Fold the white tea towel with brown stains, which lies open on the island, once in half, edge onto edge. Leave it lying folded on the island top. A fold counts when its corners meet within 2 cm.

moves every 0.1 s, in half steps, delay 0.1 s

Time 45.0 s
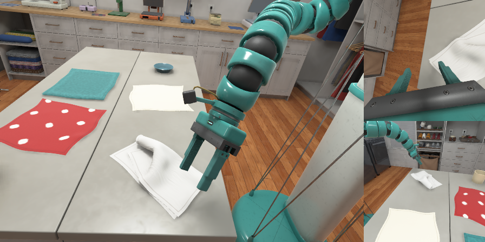C533 R513584326462582457461528588070e562520402

R488500516509484504500
R480502525511476508500
R475504531515472511500
R472502534517468510500
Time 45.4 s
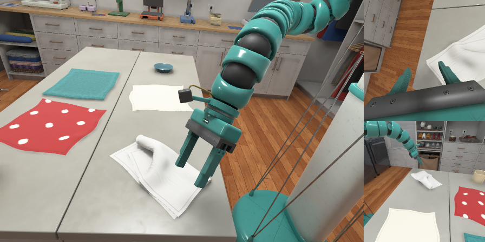C533 R511585329464583458452521585070e560520404

R474502533517466510500
R473504530516466512500
R475506531518468513500
R472504534519468511500
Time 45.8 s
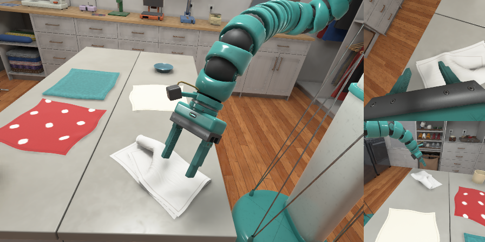C533 R505586336467585460431507572070e555520408

R472504534517468510500
R474504533517468510500
R474504536517468510500
R474504533517466510500
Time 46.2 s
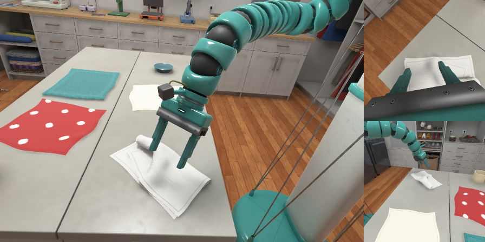C533 R498587343469588463416493554070e551520410

R474504533519466511500
R474506533519468511500
R474504533516468512500
R472504534516468512500
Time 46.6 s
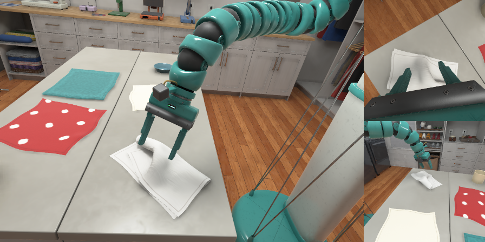C533 R492588349470590467407480531070e547520412

R472504534517468510500
R474504533519468511500
R474504533519468511500
R472504534517468510500
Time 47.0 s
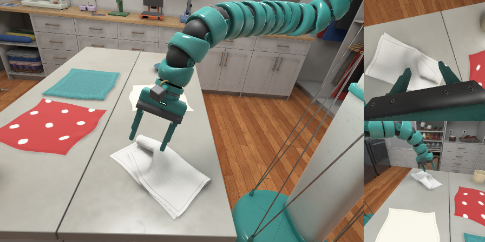C533 R486589357470591471405470505070e544520414

R471504533516468512500
R471504533516466512500
R474502533519466511500
R474502533519468511500
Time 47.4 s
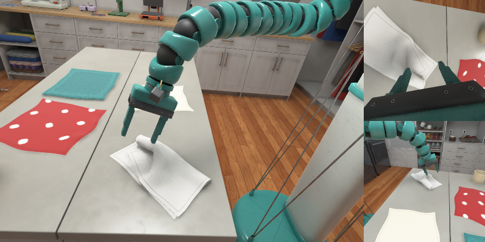C533 R479590364469592475409464479070e541520416

R473502530516470512500
R477504528513474509500
R486502519510480507500
R495500511
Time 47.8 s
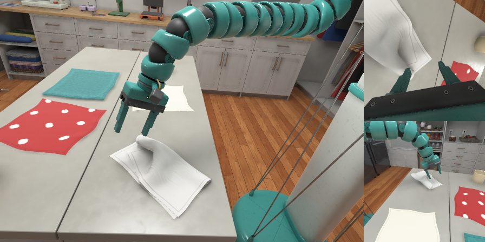C533 R473591370467592479419461455070e538521416

R500498503
R503498500502500501500
hold
hold
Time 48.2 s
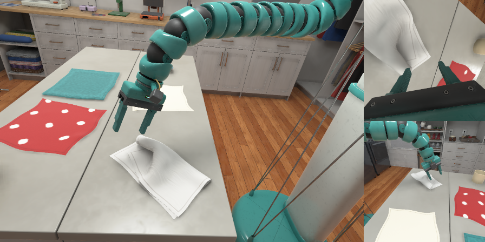C533 R472591371467592480422461451070e538521417

R510500497497508498503
R519502491495516494506
R527502487493524492500
R530504482491530491509
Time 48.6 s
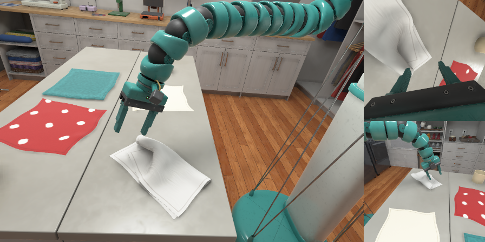C533 R474592370467592480419462456070e538520416

R532504484493534490500
R534504480491534489503
R534504480491534489500e509486481
R533504482491534489504
